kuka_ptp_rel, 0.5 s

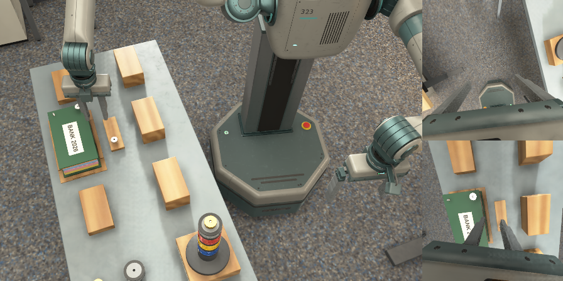R joints 43 121 -71 112 104 -61 -6, 239 -700 905, 0 0 -100, 5 100 0, 44. L joints 85 6 -62 79 79 -115 70, 639 -27 1026, 0 0 -100, 0 -100 0, 128. Torso joints 655. Base. Camera 1058 -482 1986, -54 10 -84, 12 99 4

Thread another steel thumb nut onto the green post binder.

R: PTP_REL {A1 -0.51, A2 -3.74, A3 3.78, A4 3.04, A5 -3.43, A6 -2.31, A7 -12.66}
